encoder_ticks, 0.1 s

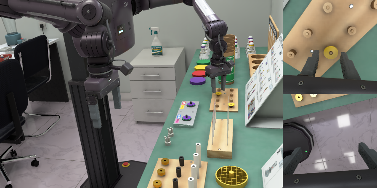R joints 26 116 -33 111 -78 20 100, 321 -515 234, 0 0 -100, 0 -100 0, 110. L joints 94 30 -121 89 -61 4 102, 504 166 42, 0 0 -100, -72 -70 0, 41. Torso joints 731. Camera 771 -1191 618, -41 83 -38, 91 40 -11
2346,3363,1675,3310,1165,2273,3188,110,3123,2393,671,3056,1353,2098,3213,41,731

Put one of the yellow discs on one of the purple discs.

2345,3362,1675,3309,1165,2273,3188,110,3116,2387,671,3047,1357,2096,3213,41,731
